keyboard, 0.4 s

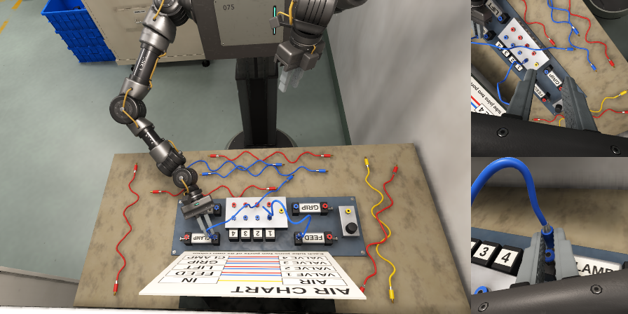R -195 948 243, 37 40 -84, -92 0 -40, 12. L 82 551 525, -21 97 -10, 81 23 54, 30. Base. Camera 1048, -9 87 49, 99 11 0

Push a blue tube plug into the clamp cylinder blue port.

R> d9 f6 w6 x12
